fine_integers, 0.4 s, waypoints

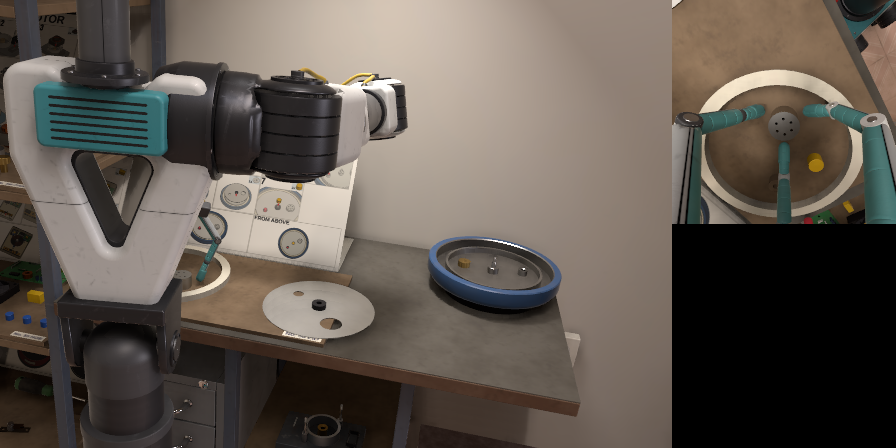R 419 25 29, 0 0 -100, -25 97 0, 54, tips 0 -33 200, 29 17 199, -29 17 199. Base. Camera -708 -255 633, 92 -1 -38, 2 -100 8
41919,2528,2936,-3979,31159,-50,5389,0,-3337,19963,2878,1684,19925,-2877,1680,19925,0,0,0

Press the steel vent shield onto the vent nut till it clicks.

41898,2537,2975,-3977,31158,-54,4022,0,-2448,19962,2209,1243,19925,-2204,1337,19924,-3,8,-1
